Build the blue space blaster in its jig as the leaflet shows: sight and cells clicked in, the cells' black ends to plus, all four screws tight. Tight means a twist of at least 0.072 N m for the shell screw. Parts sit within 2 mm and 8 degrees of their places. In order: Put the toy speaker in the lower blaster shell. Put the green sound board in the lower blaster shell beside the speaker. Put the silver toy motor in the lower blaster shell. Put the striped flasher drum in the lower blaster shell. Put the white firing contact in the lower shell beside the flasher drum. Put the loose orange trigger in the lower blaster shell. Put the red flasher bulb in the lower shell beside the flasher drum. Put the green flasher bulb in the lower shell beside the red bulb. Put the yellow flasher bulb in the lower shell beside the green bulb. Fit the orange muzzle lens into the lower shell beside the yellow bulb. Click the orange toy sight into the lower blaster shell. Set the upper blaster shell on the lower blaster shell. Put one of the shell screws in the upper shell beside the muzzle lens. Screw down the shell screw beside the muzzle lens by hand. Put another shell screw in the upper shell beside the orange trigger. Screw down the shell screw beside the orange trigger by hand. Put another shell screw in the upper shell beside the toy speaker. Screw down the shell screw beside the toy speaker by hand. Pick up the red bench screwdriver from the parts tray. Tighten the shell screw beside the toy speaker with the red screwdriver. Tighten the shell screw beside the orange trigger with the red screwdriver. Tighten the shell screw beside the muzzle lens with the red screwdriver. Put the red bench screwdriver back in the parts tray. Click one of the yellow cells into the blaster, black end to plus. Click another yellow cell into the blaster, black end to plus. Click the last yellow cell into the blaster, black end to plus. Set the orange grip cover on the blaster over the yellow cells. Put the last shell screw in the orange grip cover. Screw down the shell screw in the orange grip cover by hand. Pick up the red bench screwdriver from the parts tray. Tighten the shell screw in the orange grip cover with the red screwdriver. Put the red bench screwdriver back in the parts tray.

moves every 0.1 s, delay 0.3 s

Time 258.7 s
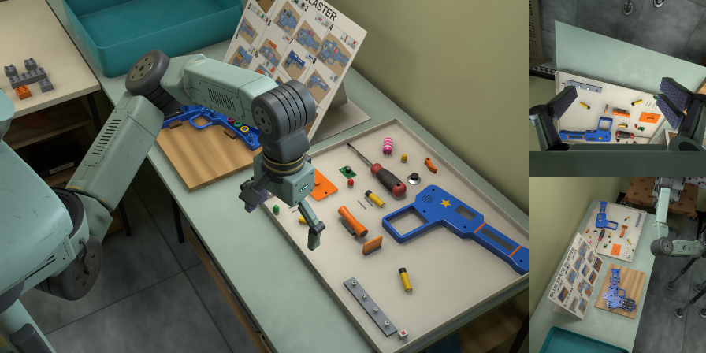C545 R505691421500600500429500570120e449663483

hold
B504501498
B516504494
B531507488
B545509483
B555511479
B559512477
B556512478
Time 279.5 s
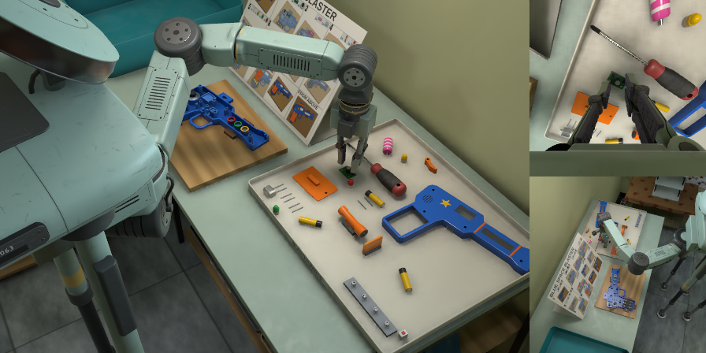C545 R543732504500600500588500452024e454669522

hold
hold
R500500500500500500476
hold
hold
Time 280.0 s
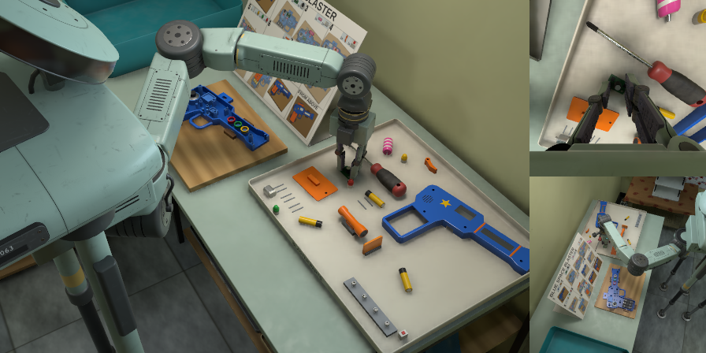C545 R543736504501600500588500452024e454671523

hold
hold
hold
hold
hold
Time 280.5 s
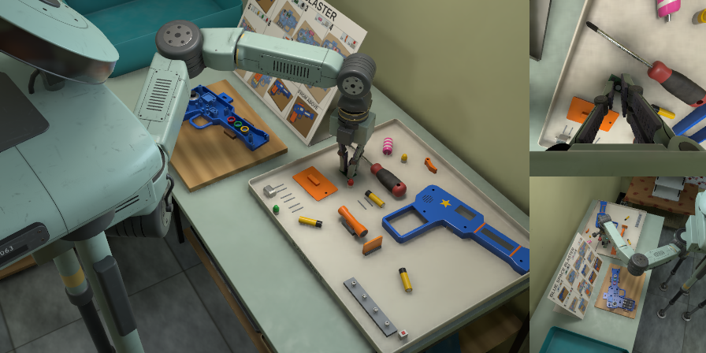C545 R543736504501600500588500452010e454671523

R500494500
R500488500
R500481500
R500478500
R500480500
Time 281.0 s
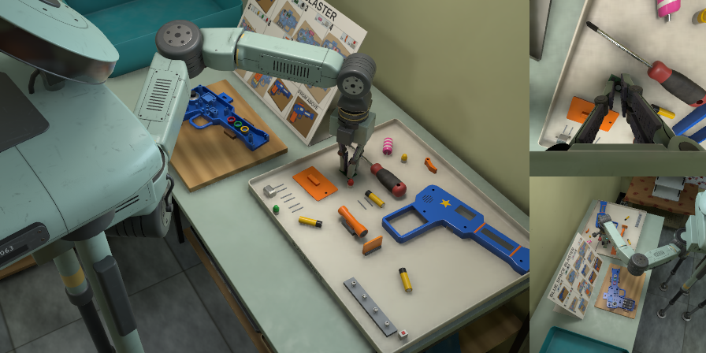C545 R543736504501600500588500452009e454671523

R500487500
R500494500
hold
hold
hold
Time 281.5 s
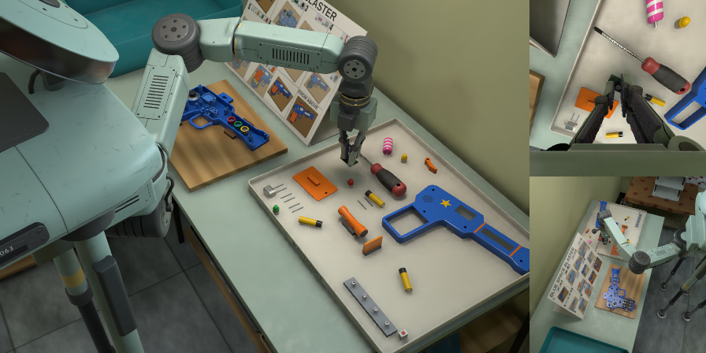C545 R543726504501600500588500452009e454666521

R498491502500502500500
R493482505500507500500
R480476513500520500500
R466477522500533500500
R457485528500543501500
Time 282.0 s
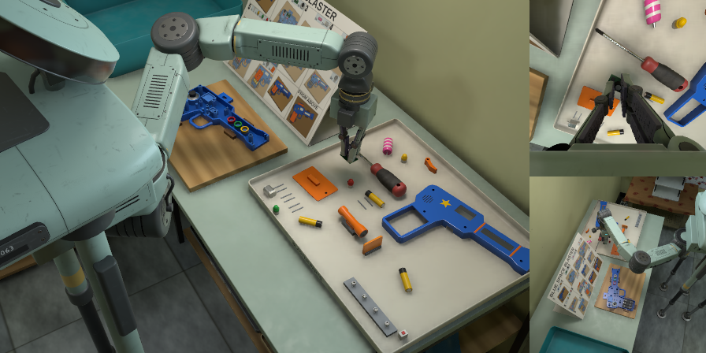C545 R542723504501600500587500450009e453666521

R453494531500547501500
R451499532500550501500
R450500533500550501500e452516500
R449500533500550501500e453509495
R449500533500551501500e451499489
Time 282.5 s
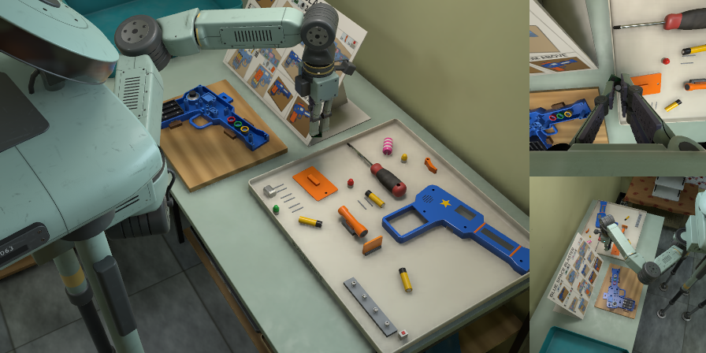C545 R525715515501600500544500410009e435668523

R450501532500551500500e455500487
R451500532501550500500e460512489
R452500532501549501500e463511488
R452500532501549501500e465504485
R452500531500549501500e469507486
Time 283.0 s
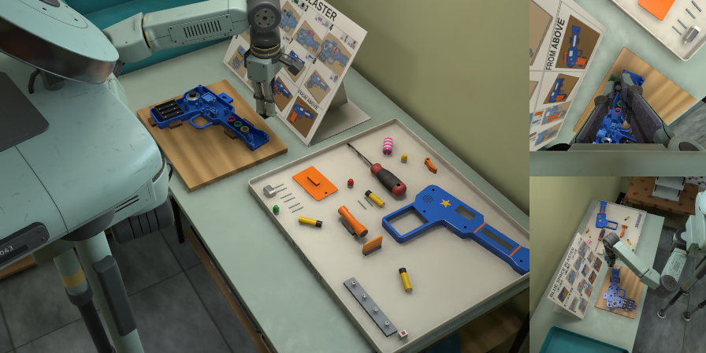C545 R495715533501600499447500415009e410672519

R450501532500551501500e471514487
R454503531500547501500e475498484
R457505528501544501500e476484480
R467511522501535500500e482482482
R477518515501524500500e487493488
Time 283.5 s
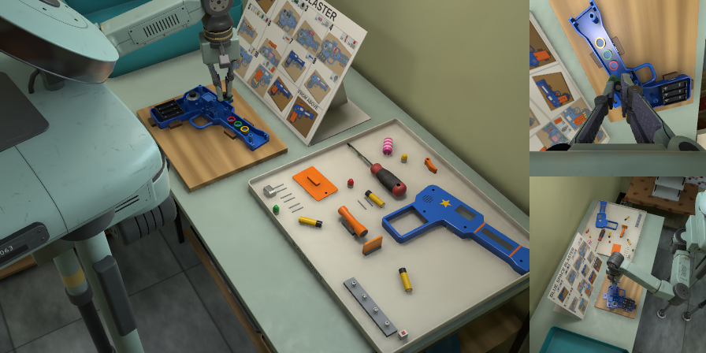C545 R469715549501600499401501489009e392678512

R489520508501512500500e492504495
R495518503500505500500e496507499
R499512500500502500500
hold
hold
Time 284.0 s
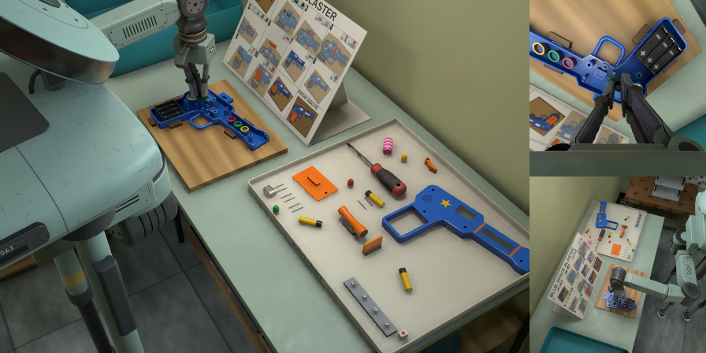C545 R456723558501600500406500534009e384674505

hold
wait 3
R500502500
R500503500500500501500
R500504500
R501503500
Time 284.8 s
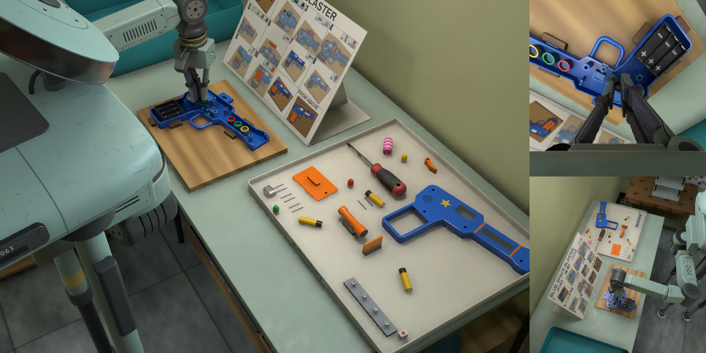C545 R456725558500600500406500535009e383675505

R501503500
R500502501
hold
R499501500
hold
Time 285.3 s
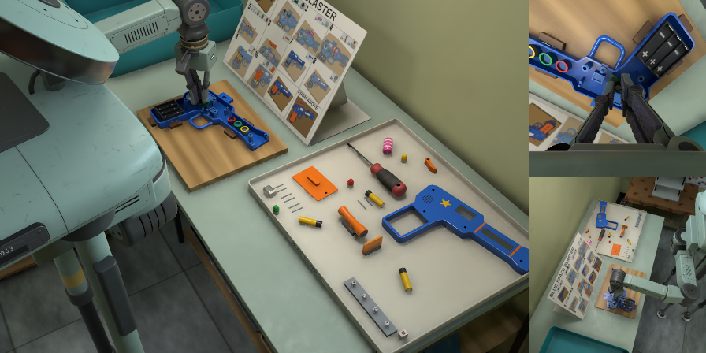C545 R456727558500600500406500535009e383676505

R500501499
hold
R501501499
R500503500
R500504500
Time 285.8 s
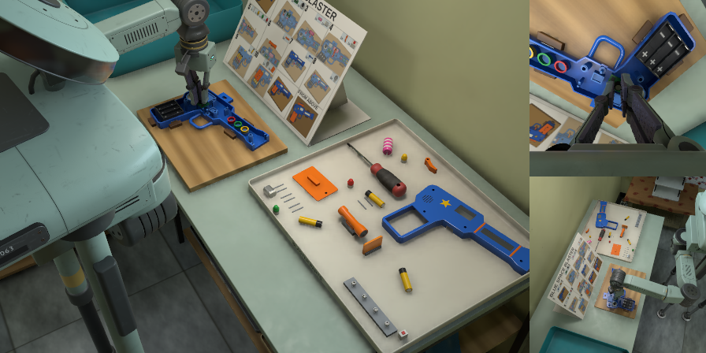C545 R456727558500600500406500535009e383676505

hold
R500501500
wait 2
R500500500500500500514
R500500500500500500507
hold
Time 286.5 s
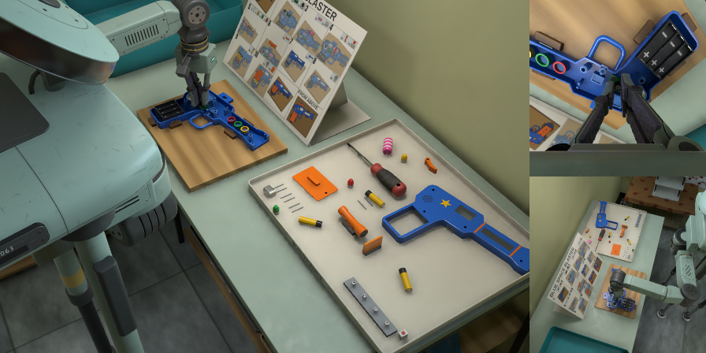C545 R456728558500600500406500535009e383677505

hold
R500498500
R500492500
R500485500
R500482500
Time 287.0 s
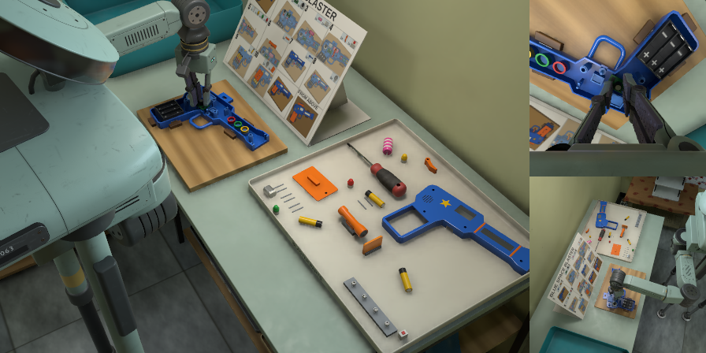C545 R456728558500600500406500535017e383677505

R500484500
R500490500
hold
hold
hold
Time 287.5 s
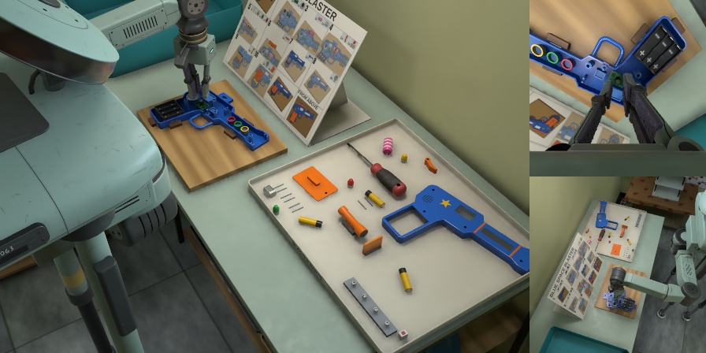C545 R456721558500600500406500535017e384674505

R504496493500502500520
R509492484500504500500
R519491468500508500500
R527493455500512500500
R532497446500515500500
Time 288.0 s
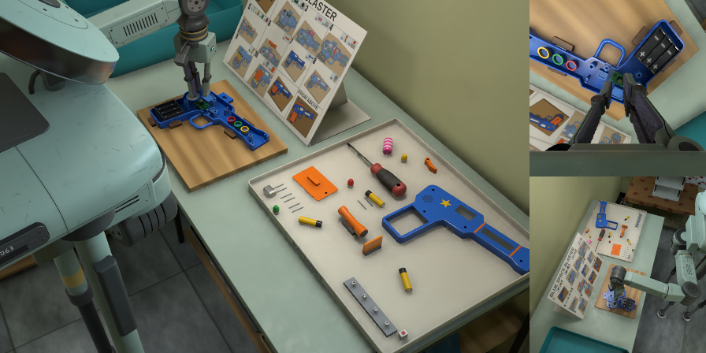C545 R457720556500600500407500536021e384673505

R532499445500515500500
R532500444499515499500
R533500442499516499500e517492509
R533501443499516500500
R533501443499515500500
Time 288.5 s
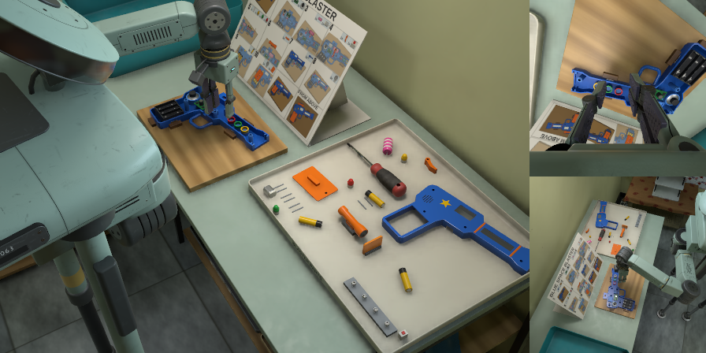C545 R472717531499600501418499557037e386670505

R533504444499515500500
R532506446499515500500
R528511454499513499500e536495514
R521515463499510499500e529498511
R514516475499506499500e521501508
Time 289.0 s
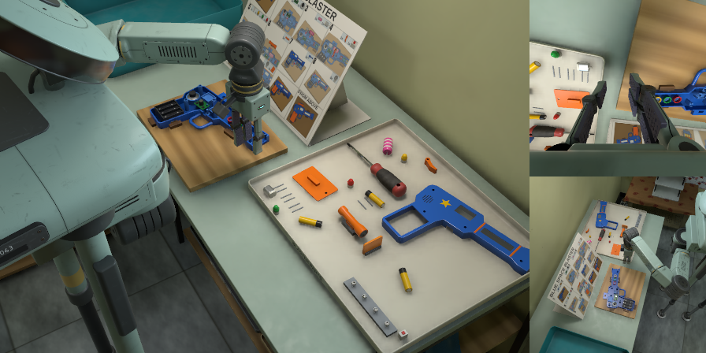C545 R488718505500600501434499575037e399666512

R508515488499503500500
R503510496
hold
hold
hold
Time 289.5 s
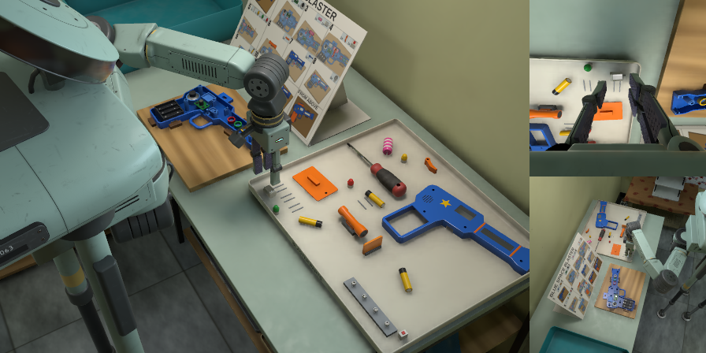C545 R498726488499600501447499585037e413665518

hold
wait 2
R500505499500497499500
R500511499500494499500
R500515500500495500500
R500516500
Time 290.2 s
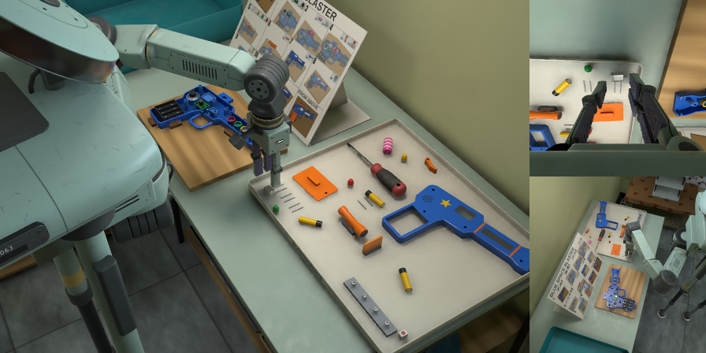C545 R498726488500600500446500584037e413665518

R500513500
R500510500
R500508500
R500505500
R500502500
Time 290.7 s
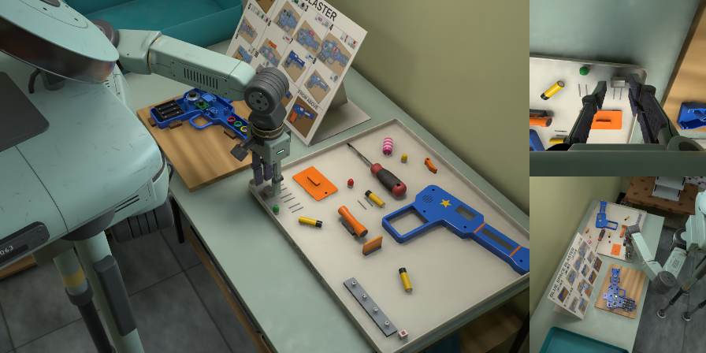C545 R498733488500600500442500581037e413667519

hold
hold
R500500500500500500476
hold
hold
hold
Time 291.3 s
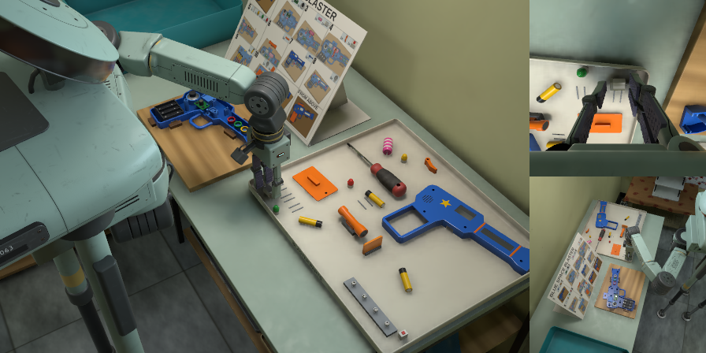C545 R498735488500600500442500581037e413668519

hold
hold
hold
hold
R500495500
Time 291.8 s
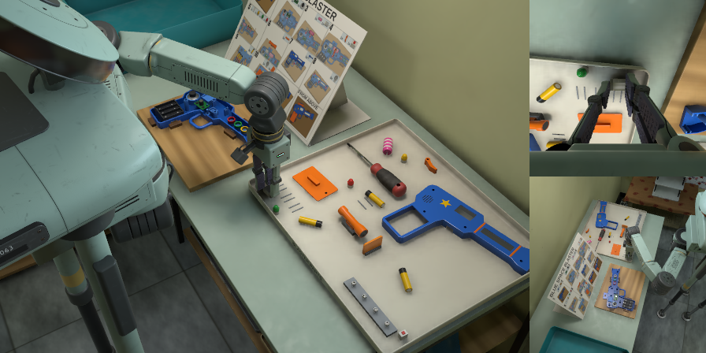C545 R498735488500600500442500581024e413668519

R500488500
R500481500
R500478500
R500481500
R500487500
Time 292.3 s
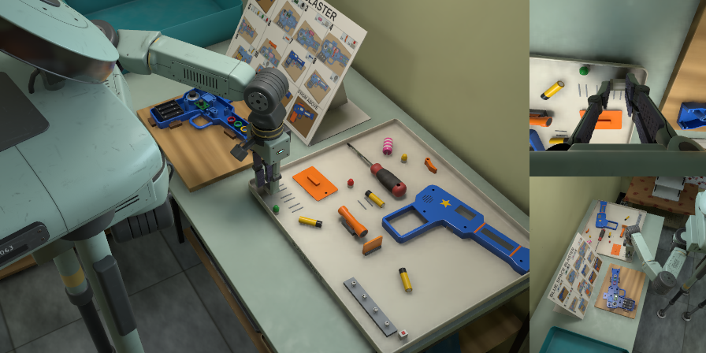C545 R498732488501600500442500581024e413668519

R500493500
hold
hold
hold
R499492502500498500500
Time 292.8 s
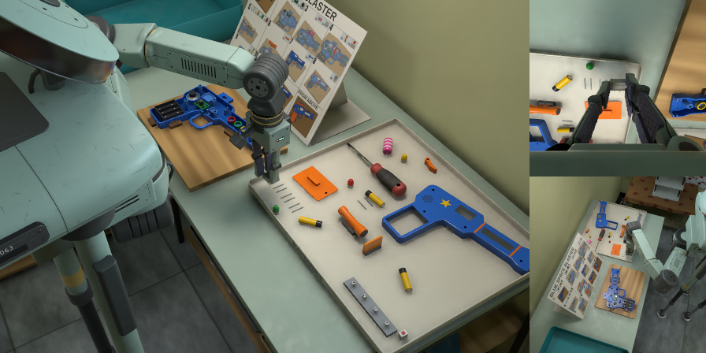C545 R498724488500600500442500581024e413665518

R497483506500493500500
R492478517500480500500e486498494
R487478528500466500500e479500492
R483485536500457500500e473495487
R481492540500453500500e472488482
R481497541500452500500e476500488
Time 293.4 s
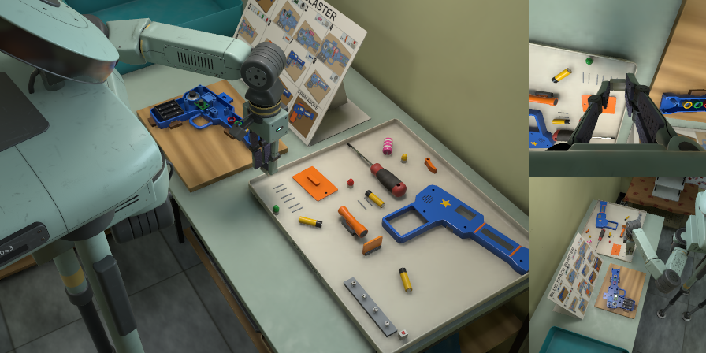C545 R497719491500600501431500573024e410663516

R481499541500452500500e481504491
R481501540500453501500e483497489
R481500540501451501500e486493488
R482500539501452500500e488504494
R481500541501452500500e490503495
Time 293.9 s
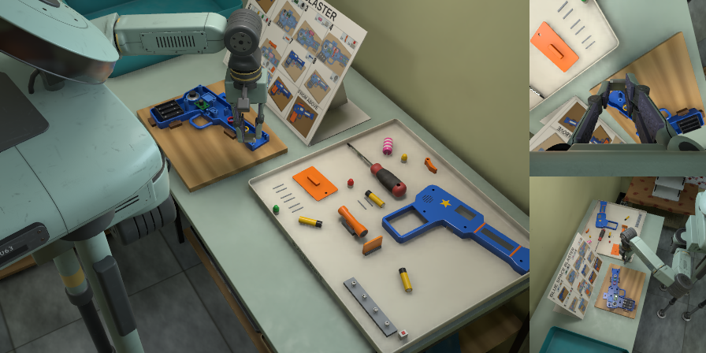C545 R487714511501600500400501498024e397663509

R480500541500451500500
R481500540501452501500e495498496
R481500540501452501500e497505500
R481500540501452500500e498501499
R481500541501451500500
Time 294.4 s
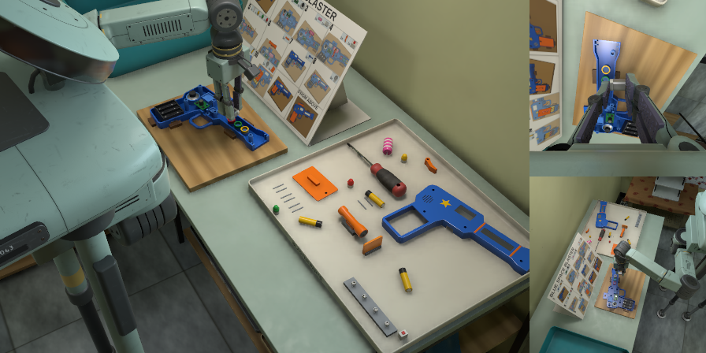C545 R477714531500600500432500426024e390662505

R482500539501453500500
R483504538501455500500e502508505
R484508535501458500500e502514508
R488516526500469500500e502511506
R493521517500480500500
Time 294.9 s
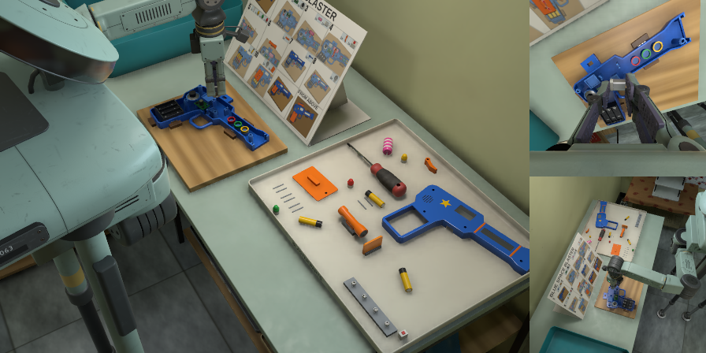C545 R465714554500600499523500403024e390661504

R497522508501490500500
R499517502
R500510500
R500504500
R500501500
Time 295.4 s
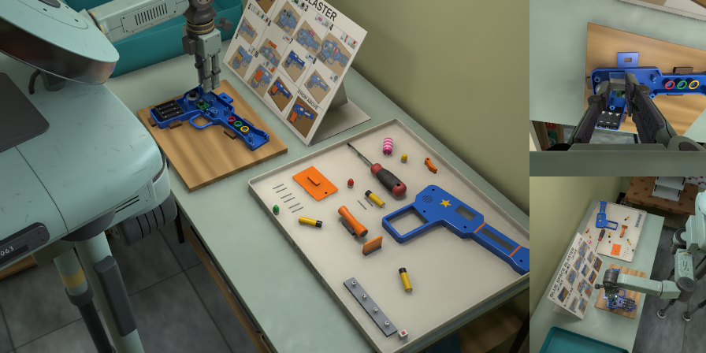C545 R460722566500600499567500426024e391667507

hold
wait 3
R500502500
R500504499
R500505499
R500504500
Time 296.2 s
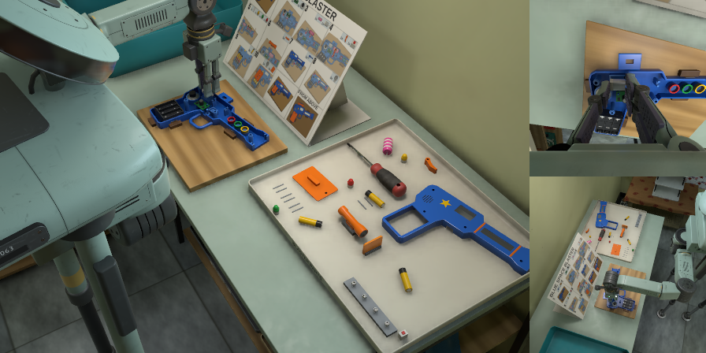C545 R459725566500600500567500426024e390668507

R500503500
hold
R500501499
hold
R500501500
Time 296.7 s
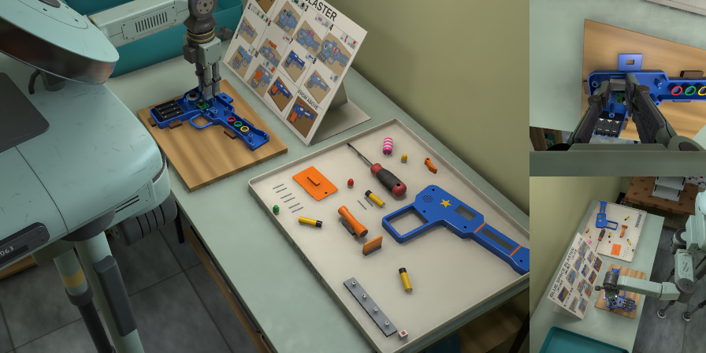C545 R459727566500600500567500426024e390669508

R501501501
R500501501
hold
R499501500
hold
R500501500
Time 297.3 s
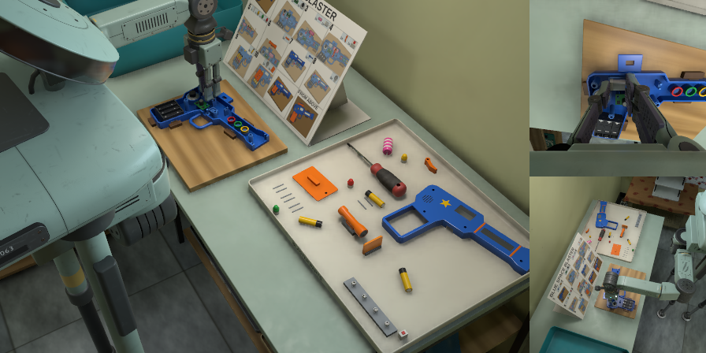C545 R460728566500600500567500426024e390669508

hold
hold
R500501500500500500515
R500501500500500500506
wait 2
R501496499
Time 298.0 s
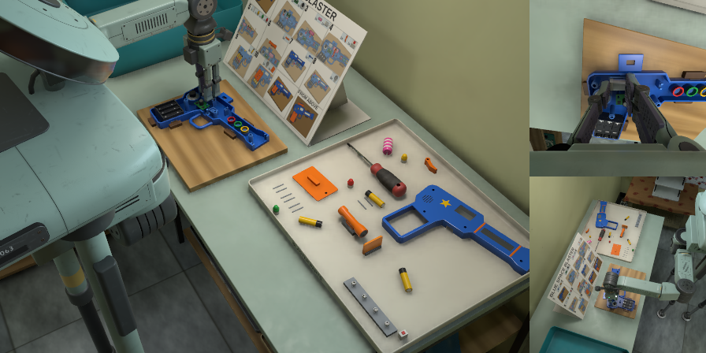C545 R459728566500600500567500426024e390669508

R501488499
R500483500
R500482500
R500487500
hold
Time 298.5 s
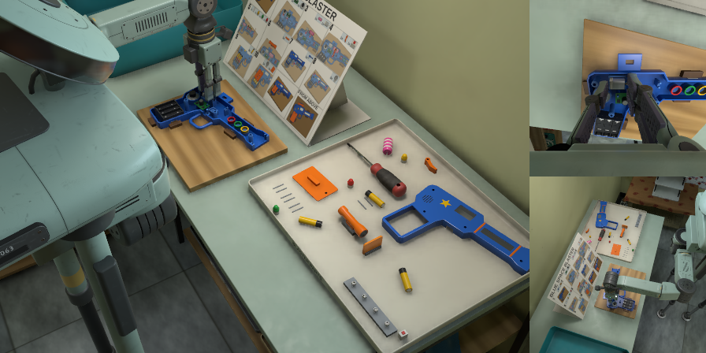C545 R459727566500600500567500426030e390668507

hold
hold
R506496496500501500524
R515491489500503501500
R530489477499506501500
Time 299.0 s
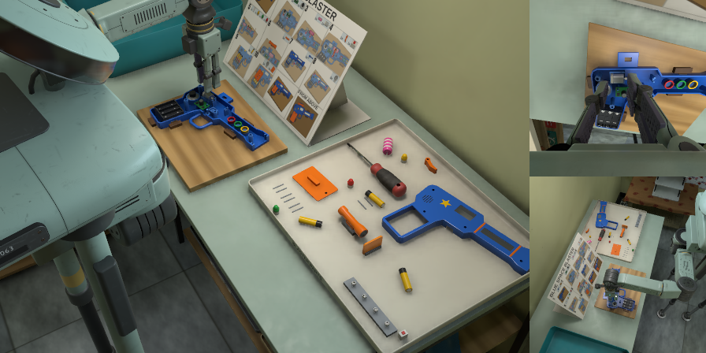C545 R459721565500600500567500426030e391666507

R542492468499508501500
R550494463499510502500
R551495462499509502500
R552496461498509502500
R552496461498508503500e540497515
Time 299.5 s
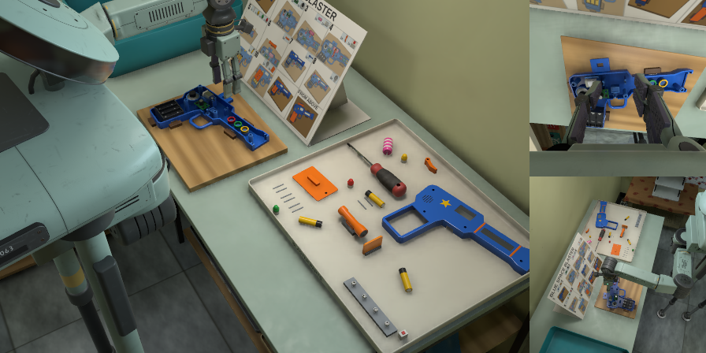C545 R474717555499600499560500420054e396663509

R552496460498508503500e544507518
R552497461498508502500e547508516
R553497462498509502500
R555497464499511502500
R556499469499513501500
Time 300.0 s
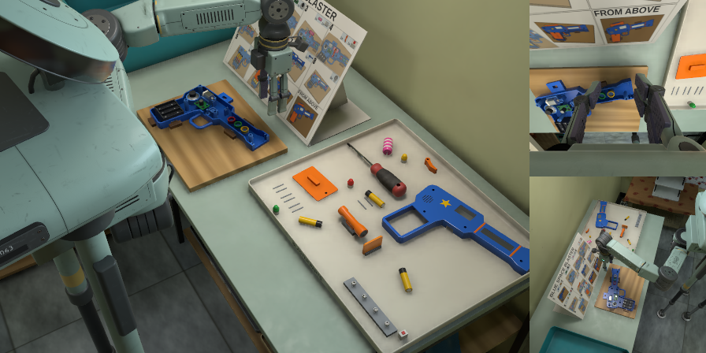C545 R502715535493600497546501411054e416661517

R558500476500515499500
R562503484500518497500
R565505491501521496500
R564510499501522495500
R560513504501522494500
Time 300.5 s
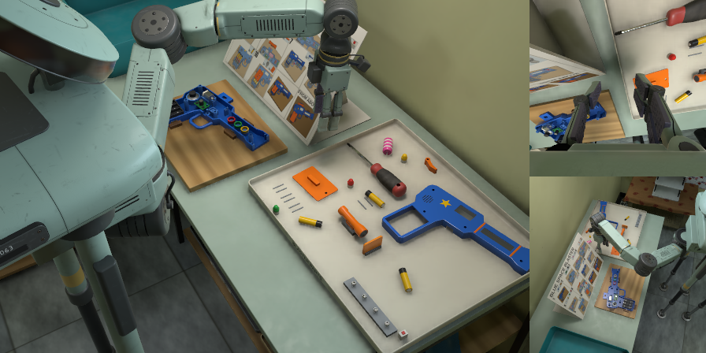C545 R532714520490599498525500403054e445661520

R551516508500520494500
R541518508500516495500e529512491
R526517506500511496500
R514514504501506497500
R505509504
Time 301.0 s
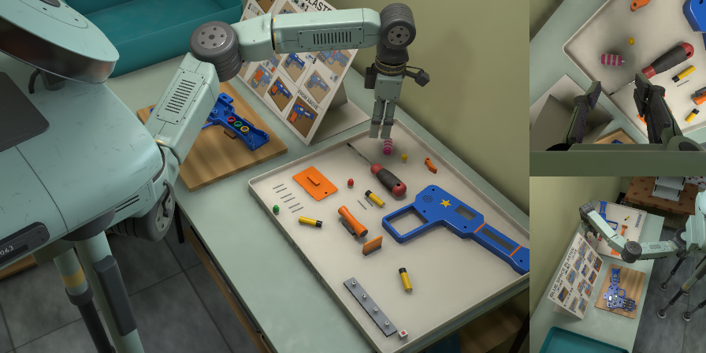C545 R562720520497600500487499401054e473668517

R501504502
R500501501
hold
hold
hold
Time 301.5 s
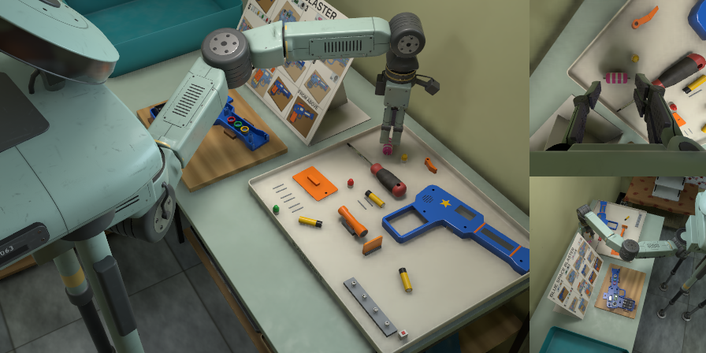C545 R568725522500600500480500402054e478672515

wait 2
R499505501
R499511502
R499516502
R500516501
R500514500
R500512499
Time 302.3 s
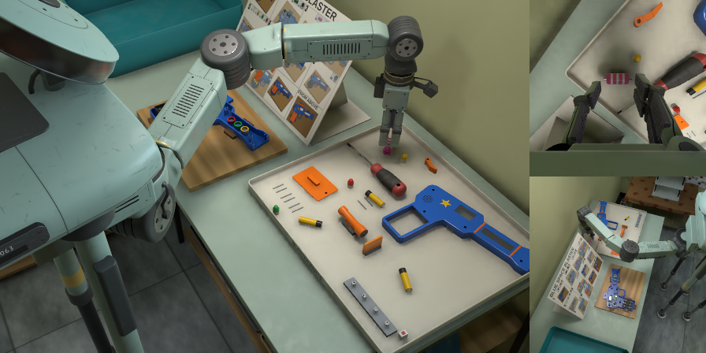C545 R568727522500600501480501402054e477673516

R500508500
R500505500
hold
hold
hold
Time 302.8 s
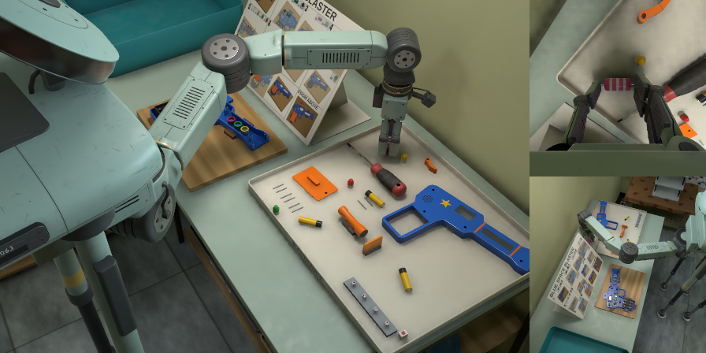C545 R568734522500600501480501402054e477676517

R500500500500500500476
hold
hold
hold
hold
hold
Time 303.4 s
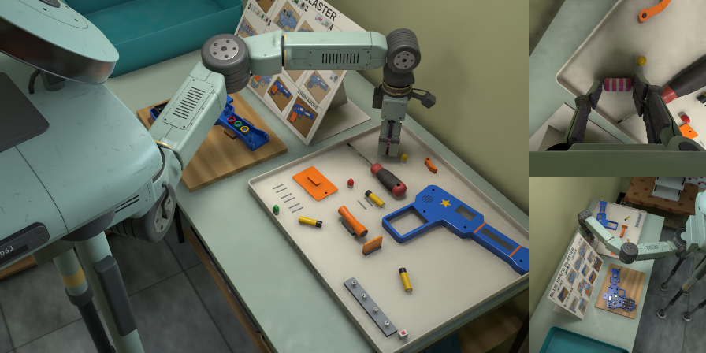C545 R568735522500600501480501402048e477676517

hold
hold
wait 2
R500495500
R500488500
R500480500
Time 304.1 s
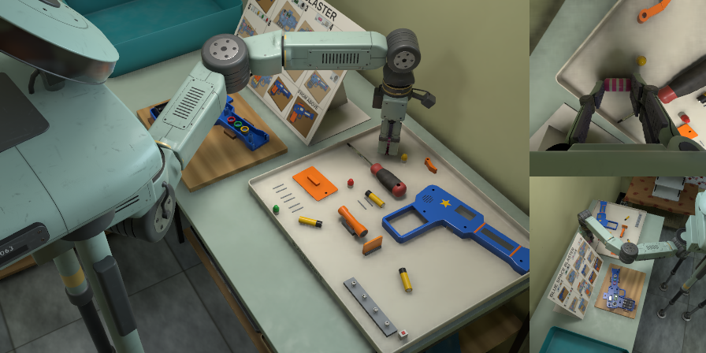C545 R568734522500600501480501402042e477676517

R500477500
R500481500
R500488500
R500494500
hold
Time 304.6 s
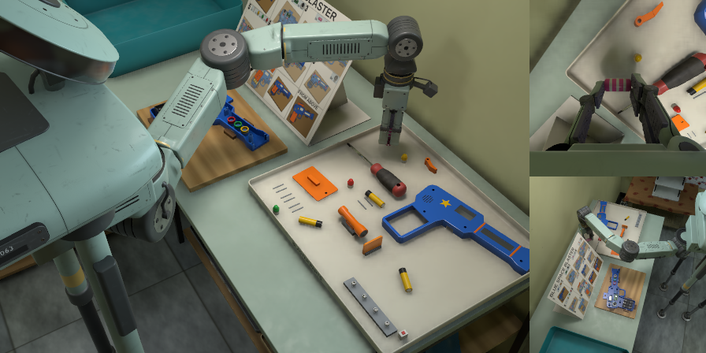C545 R568726522500600501480501402042e477673516

hold
hold
R497491500500499500500
R491481499500497501500
R473474497500491501500
R455475497500485502500
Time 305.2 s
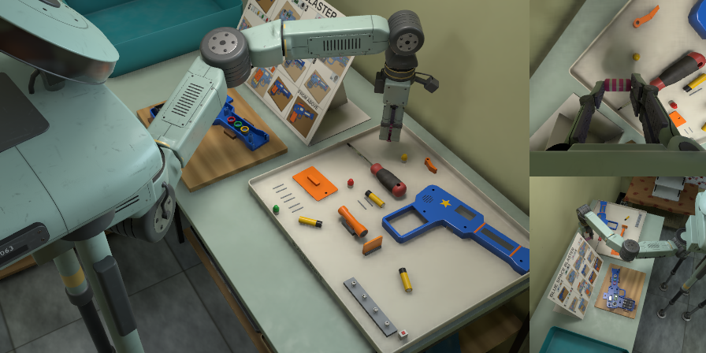C545 R567724522500600501480501402042e478671515

R441479498499481502500
R436487499499480502500
R433494504499479502500
R433497510499480502500
R436499518499482501500e438500502
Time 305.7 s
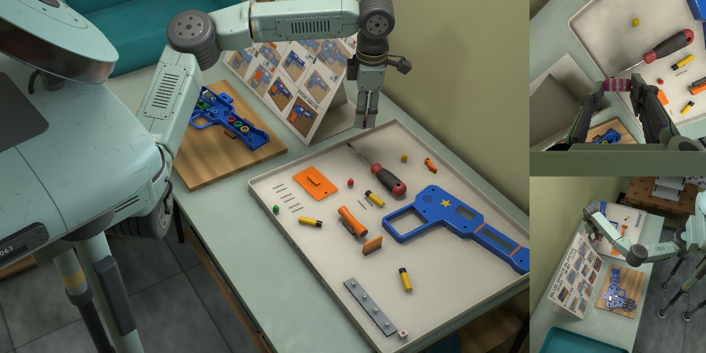C545 R548712521499600501502501400042e462663518

R439501524499484500500e441513503
R440503531499485500500e443515500
R442503534500486500500e447510494
R443503535501486500500
R445503535501487499500
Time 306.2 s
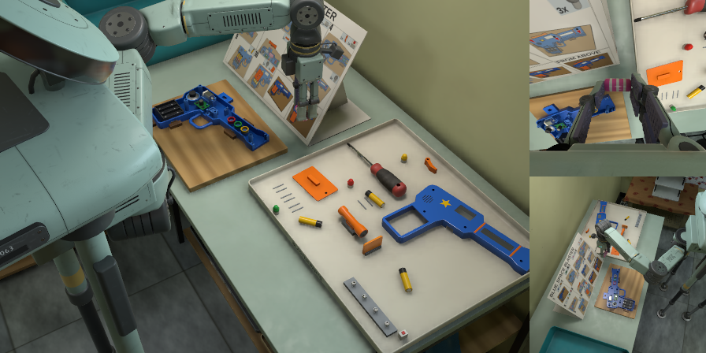C545 R514711528499600500534500406042e429661520

R445503536500487500500
R445504535500487500500
R450508531500489500500
R459513526501491500500e476501487
R473518518501493501500
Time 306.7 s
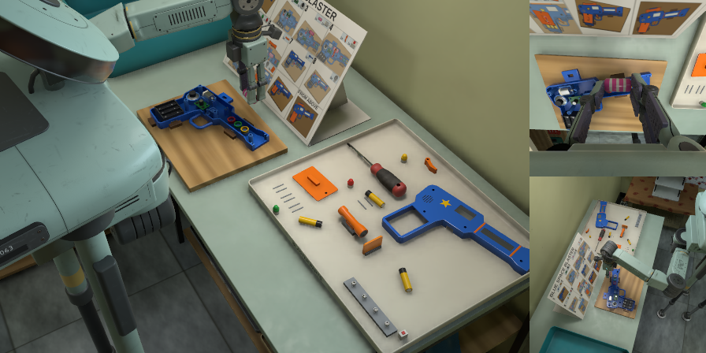C545 R484713546500600500556500417042e403665514

R483522511501495501500
R491522505
R497518502
R500510500500500500500
R500504500
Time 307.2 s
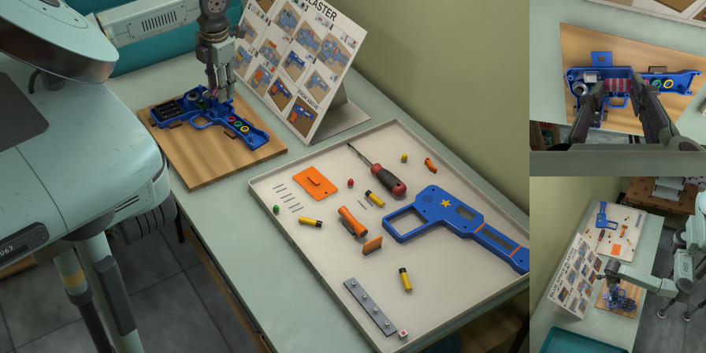C545 R468720556500600501567501425042e391668509

hold
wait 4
R500502500
R500504500
R500504500
R500504500
